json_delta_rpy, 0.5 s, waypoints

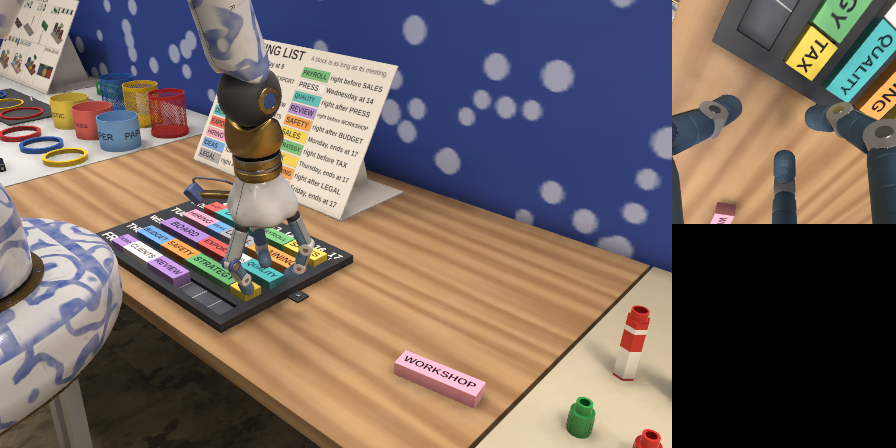R 411 -66 76, 11 3 -99, 99 7 11, 48, tips 0 -43 146, 23 13 146, -23 14 146. Base. Camera -74 -643 514, 65 61 -44, 69 -73 1

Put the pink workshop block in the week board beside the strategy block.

{"arm": {"position": {"x": 45.5, "y": -196.5, "z": 0.0}, "rotation": {"roll": -1.2, "pitch": -0.7, "yaw": 4.4}, "grip": 0.33, "thumb": {"thumb_x": 0.0, "thumb_y": 0.4, "thumb_z": -0.3}, "index": {"index_x": 0.1, "index_y": 0.0, "index_z": 0.0}, "middle": {"middle_x": 0.4, "middle_y": -0.1, "middle_z": -0.1}}, "base": {"forward": -0.2, "left": 0.0, "turn_left": 0.0}}
